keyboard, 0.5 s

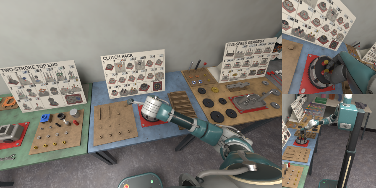R 56 623 361, 0 100 0, 25 0 97, 5, tips 15 33 124, 16 59 126, 7 45 62, -10 43 56, -22 42 51. Base. Head -11 53. Camera 1526, 0 80 60, 100 0 0

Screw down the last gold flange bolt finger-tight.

> a1 s1 q56 l1 z5 thumb 0 -2 0 index -1 5 0 middle 0 -1 5 ring 0 -1 4 little 0 -1 4
